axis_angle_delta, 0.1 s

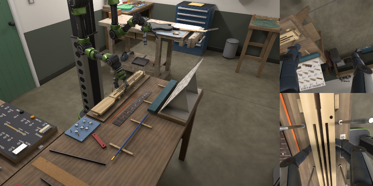R 486 -303 915, 0 -5 -100, -100 -1 0, 51, tips 0 -42 145, 12 27 147, -12 27 147. L 480 218 1143, 42 0 -91, 39 91 18, 126, tips 0 75 145, 12 -74 147, -12 -74 147. Base. Camera 1241 -1385 1787, -39 72 -57, 87 49 2

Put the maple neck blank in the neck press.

right position: 0.0 -0.1 -0.4; rotation: -0.29 -0.95 -0.10 0.1; gripper: 3.6; thumb: 0.0 3.5 -1.0; index: 0.0 -3.0 -1.1; middle: 0.0 -2.9 -1.1
left position: 0.0 0.0 0.0; rotation: 0.96 -0.29 -0.01 0.1
base: 0.0 0.0 0.0
